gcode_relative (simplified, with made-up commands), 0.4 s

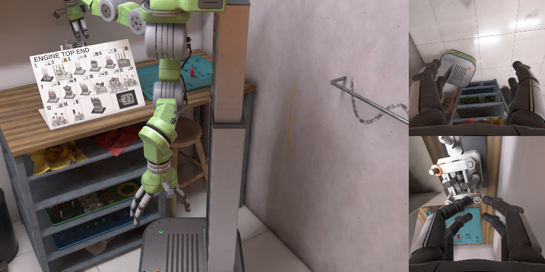R 513 -601 1032, -15 -8 -99, 43 -90 0, 19, tips 18 -17 147, 18 18 147, -18 17 146, -18 -17 146. L 96 468 924, 0 0 -100, 93 37 0, 126, tips 18 74 147, 18 -74 147, -18 -74 147, -18 74 147. Base. Camera 22 1412 1782, -4 -84 -54, -100 3 2

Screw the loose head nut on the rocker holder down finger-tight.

T1 G91 G1 X9.8 Y-7.7 Z-0.3 A0.0 B0.0 C45.0 S18.9
